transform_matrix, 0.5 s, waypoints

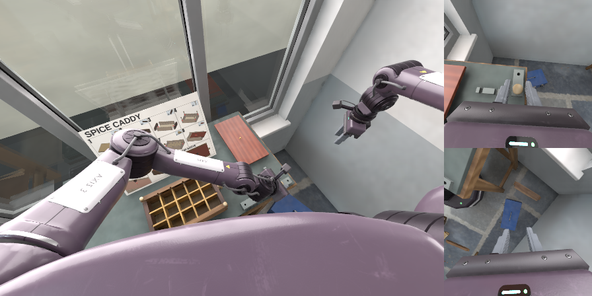R 443 -554 149, 0 0 -100, 85 -52 -1, 36. L 315 -289 68, 24 -66 -71, -94 -34 0, 31. Base. Camera 123 -15 710, 52 -8 -85, -15 -99 0
right matrix: 0.523 0.853 -0.005 0.443 0.853 -0.523 0.002 -0.554 -0.001 -0.005 -1.000 0.149; gripper: 0.036
left matrix: 0.241 -0.940 0.242 0.315 -0.665 -0.341 -0.664 -0.289 0.707 -0.001 -0.707 0.068; gripper: 0.031
base: 0.000 0.000 0.000

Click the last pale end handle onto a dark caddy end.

right matrix: 0.523 0.852 -0.006 0.443 0.852 -0.523 0.003 -0.554 -0.001 -0.006 -1.000 0.149
left matrix: 0.241 -0.940 0.242 0.315 -0.665 -0.341 -0.664 -0.289 0.707 -0.001 -0.707 0.048
